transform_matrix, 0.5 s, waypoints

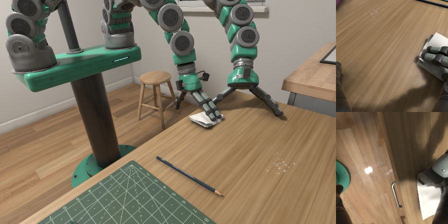R 692 62 734, 26 -5 -97, 95 -19 26, 126, tips 0 -102 125, 12 103 128, -12 103 129. L 833 116 762, 35 -53 -77, -86 -51 -4, 126, tips 0 102 125, 12 -102 129, -12 -102 129. Camera 1058 -408 1099, -63 59 -51, 71 70 -6
right matrix: 0.195 0.947 0.256 0.692 0.981 -0.189 -0.047 0.062 0.004 0.261 -0.965 0.734; gripper: 0.126; thumb: 0.000 -0.102 0.125; index: 0.012 0.103 0.128; middle: -0.012 0.103 0.129
left matrix: 0.372 -0.860 0.349 0.833 -0.679 -0.508 -0.531 0.116 0.634 -0.039 -0.773 0.762; gripper: 0.126; thumb: 0.000 0.102 0.125; index: 0.012 -0.102 0.129; middle: -0.012 -0.102 0.129

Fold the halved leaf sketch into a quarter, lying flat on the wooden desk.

right matrix: 0.194 0.947 0.256 0.693 0.981 -0.189 -0.046 0.073 0.004 0.260 -0.966 0.735; index: 0.012 0.102 0.128
left matrix: 0.337 -0.861 0.382 0.833 -0.695 -0.501 -0.515 0.116 0.635 -0.091 -0.767 0.756; thumb: 0.000 0.100 0.127; index: 0.012 -0.102 0.128
